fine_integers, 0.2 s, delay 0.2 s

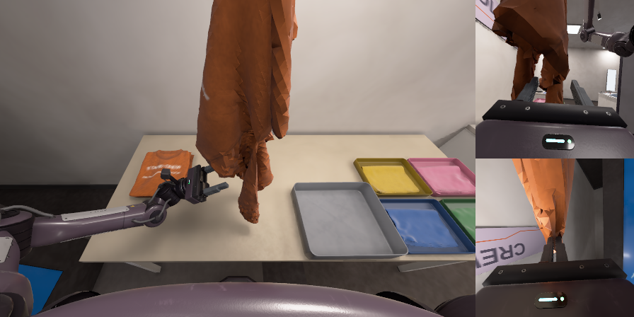R 457 -42 925, 54 77 -34, -82 57 -1, 5. L 422 44 423, 8 -90 44, -100 -9 0, 66. Base. Head 0 50. Camera 133 0 847, 64 0 -77, 0 -100 0
45661,-4217,92544,-9207,17452,6374,452,42169,4387,42293,9150,-8441,14669,6576,0,0,0,9,8743

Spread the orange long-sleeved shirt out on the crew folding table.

45649,-4235,92607,-9199,17416,6387,417,42253,3367,42930,9156,-8443,14663,6577,2,8,1,3,8742
